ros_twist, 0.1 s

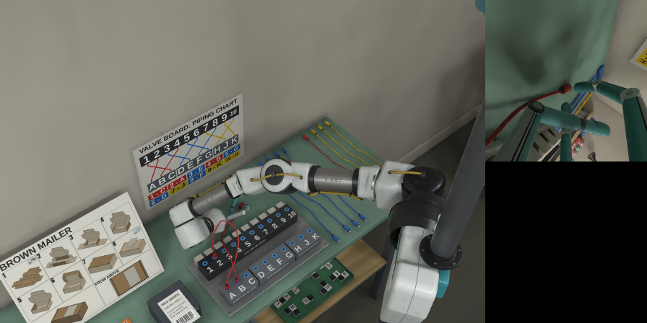R 575 -362 17, -24 -85 -47, -12 -45 88, 50, tips 0 53 154, 18 10 199, -17 10 200. Base. Camera 153 752 1565, 23 -63 -74, -95 -32 -2

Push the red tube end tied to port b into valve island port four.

twist: {linear: {x: -0.005, y: -0.016, z: -0.032}, angular: {x: 0.00, y: 0.00, z: 0.00}}
gripper: {position: 0.050}
thumb: {thumb_x: 0.000, thumb_y: 0.000, thumb_z: 0.000}
index: {index_x: 0.000, index_y: 0.000, index_z: 0.000}
middle: {middle_x: 0.000, middle_y: 0.000, middle_z: 0.000}
cmd_vel: {linear: {x: 0.000, y: 0.000}, angular: {z: 0.00}}
